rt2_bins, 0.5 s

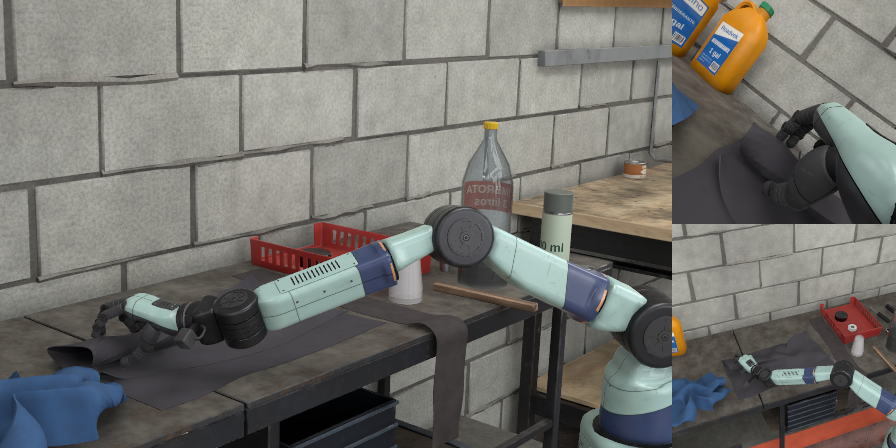R 932 -8 942, 64 -27 -72, 66 -28 69, 50, tips 15 14 125, 24 79 126, 6 79 125, -10 40 67, -22 39 59. Camera 687 1647 1524, -7 -97 -22, -100 7 2

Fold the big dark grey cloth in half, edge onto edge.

0 129 127 128 128 128 128 149 128 132 127 128 124 128 128 124 128 128 128 128 128 128 128
